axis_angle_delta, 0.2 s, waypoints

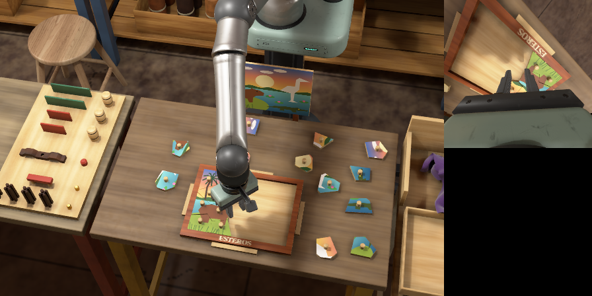R 719 7 65, 0 1 -100, 71 -71 0, 28. Base. Camera 1502 222 1480, -55 -17 -81, -22 97 -5

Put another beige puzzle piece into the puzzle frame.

position: -3.1 3.5 0.2; rotation: -0.06 0.08 1.00 5.0
base: 0.0 0.0 0.0
